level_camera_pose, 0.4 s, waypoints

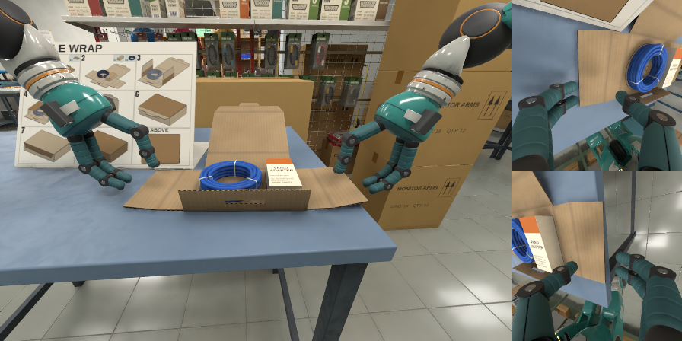R 186 170 315, -46 89 -1, 89 46 0, 55, tips 0 -37 145, 12 35 146, -12 35 146. L -212 156 309, 50 87 0, 87 -50 1, 55, tips 0 37 146, 12 -35 147, -12 -35 147. Base. Head -25 27. Camera 1066, 0 46 89, 100 0 0
R546542329454589499589546500055t500500500i500500500m500500500 L447539327550587500587450501055t500500500i500500500m500500500 B500500500 E500500

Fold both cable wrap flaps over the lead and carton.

R546543329454589499589546500055 L448544328550587500587450501054
